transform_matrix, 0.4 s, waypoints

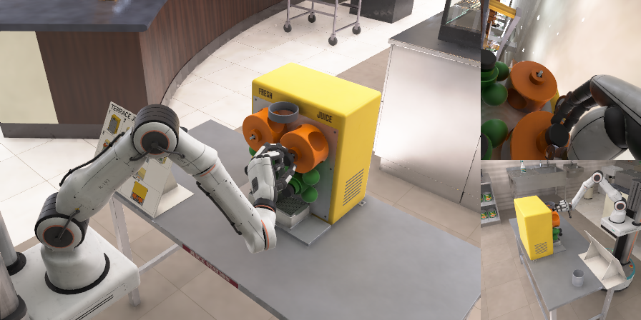R 686 -209 300, 100 0 0, 0 82 58, 32, tips 22 39 176, 34 93 178, 8 92 178, -15 61 79, -31 59 72. Base. Camera -298 -970 1135, 60 58 -56, 69 -72 -1
matrix: -0.002 -0.003 1.000 0.686 0.577 0.817 0.004 -0.209 -0.817 0.577 0.000 0.300; gripper: 0.032; thumb: 0.022 0.039 0.176; index: 0.034 0.093 0.178; middle: 0.008 0.092 0.178; ring: -0.015 0.061 0.079; little: -0.031 0.059 0.072
base: 0.000 0.000 0.000

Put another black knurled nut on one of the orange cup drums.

matrix: -0.004 0.001 1.000 0.690 0.578 0.816 0.001 -0.209 -0.816 0.578 -0.004 0.299; gripper: 0.018; thumb: 0.022 0.051 0.173; index: 0.033 0.082 0.175; middle: 0.009 0.085 0.175; ring: -0.014 0.061 0.079
